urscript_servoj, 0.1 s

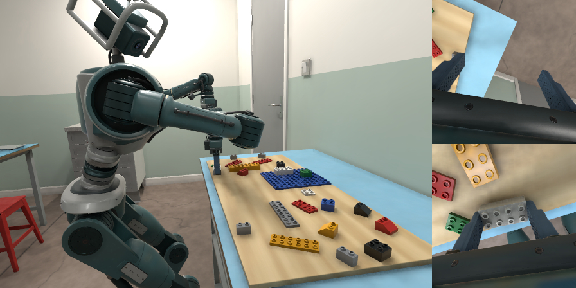R joints 73 9 -87 103 -107 95 -69, 350 42 31, 0 0 -100, -31 -95 0, 63. L joints 82 68 -66 113 -86 106 -135, 399 319 182, 0 0 -100, 0 100 0, 110. Torso joints 339. Base. Camera 80 -852 325, 28 94 -21, 95 -30 -5
servoj([1.2655, 0.1569, -1.5102, 1.7966, -1.8629, 1.6520, -1.2111]) # right
rq_move(110) # right
servoj([1.4378, 1.1881, -1.1560, 1.9787, -1.4993, 1.8572, -2.3499]) # left
rq_move(0) # left
set_torso([0.339])
set_base([0.000, 0.000, 0.0000])

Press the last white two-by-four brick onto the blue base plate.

servoj([1.2841, 0.1658, -1.4895, 1.8066, -1.8393, 1.6707, -1.1965]) # right
rq_move(133) # right
